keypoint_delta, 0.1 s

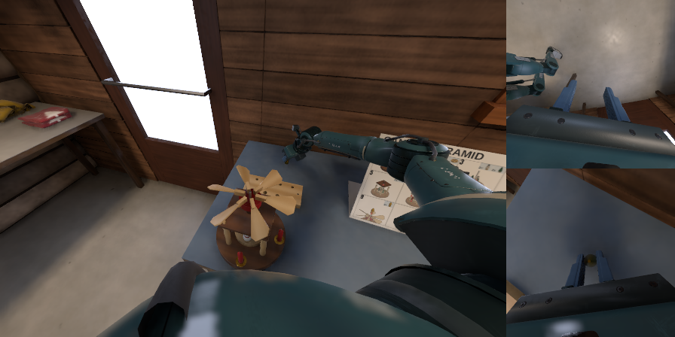R 163 517 617, -23 87 44, 89 0 46, 21. L -543 263 36, 1 100 0, -73 0 68, 51. Base. Head -20 43. Camera 548, 0 69 73, 100 0 0

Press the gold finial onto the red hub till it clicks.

R501500500504500502496500498 L500500500 B500500500 E499500
